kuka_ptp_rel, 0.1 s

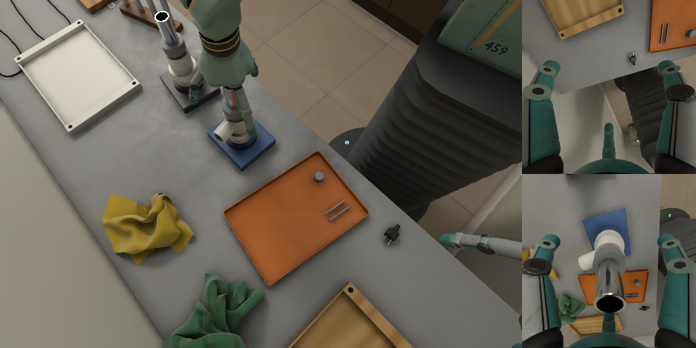R joints 89 70 -75 108 -134 131 47, 425 -410 1032, -1 -1 -100, -56 83 -1, 142, tips 0 -82 146, 71 41 147, -71 41 147. L joints 111 27 -90 98 -111 119 -59, 477 105 1120, 0 0 -100, 0 -100 0, 142, tips 0 82 147, 71 -41 147, -71 -41 147. Torso joints 374. Base. Camera 657 -151 1511, -26 -22 -94, -59 81 -3

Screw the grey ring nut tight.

R: PTP_REL {A1 2.89, A2 -0.56, A3 -0.86, A4 -0.93, A5 -0.61, A6 2.81, A7 -1.97}
